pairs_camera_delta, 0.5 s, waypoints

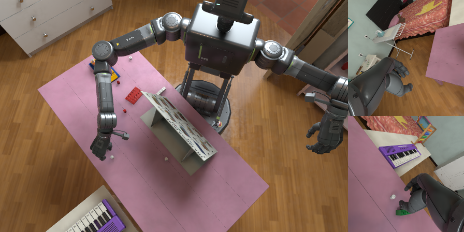R -326 181 1146, -3 36 93, -46 82 -33, 19, tips 15 23 124, 15 71 126, 6 43 74, -10 40 66, -21 39 60. L 495 91 854, -3 36 93, 8 -93 36, 26, tips 15 -26 124, 21 -67 126, 4 -67 125, -12 -68 122, -28 -70 109. Base. Camera 1223, 3 -37 -93

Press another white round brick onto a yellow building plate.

R: position x=+7 y=+13 z=+17 rotation rx=-0.6 ry=-0.4 rz=-1.2 grip=+1 thumb thumb_x=+0 thumb_y=-1 thumb_z=+1 index index_x=+0 index_y=+0 index_z=+0 middle middle_x=+0 middle_y=+0 middle_z=+0 ring ring_x=+0 ring_y=+0 ring_z=+0 little little_x=+0 little_y=+0 little_z=+0 | L: position x=+0 y=-1 z=+0 rotation rx=-0.1 ry=+0.0 rz=+0.0 thumb thumb_x=+0 thumb_y=+0 thumb_z=+0 index index_x=+0 index_y=+0 index_z=+0 middle middle_x=+0 middle_y=+0 middle_z=+0 ring ring_x=+0 ring_y=-1 ring_z=+0 little little_x=+0 little_y=+0 little_z=+0 | base forward=+0 left=+0 turn_left=+0.0
